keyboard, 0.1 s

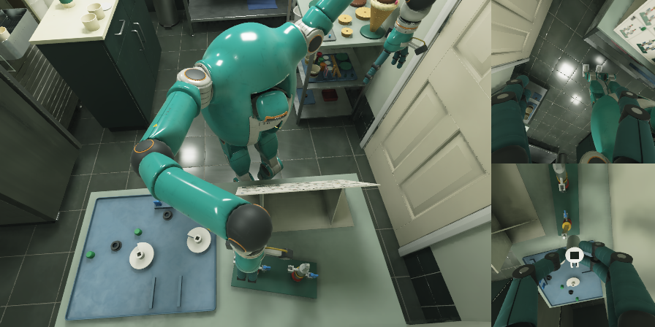R -10 625 112, -1 100 -2, -14 -3 -99, 15, tips 0 -17 145, 12 16 146, -12 15 146. L 435 579 695, 0 100 0, -83 0 -55, 126, tips 0 75 145, 12 -74 147, -12 -74 147. Base. Camera 939, -3 86 51, 100 3 0

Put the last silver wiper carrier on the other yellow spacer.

R> d1 f1 x15
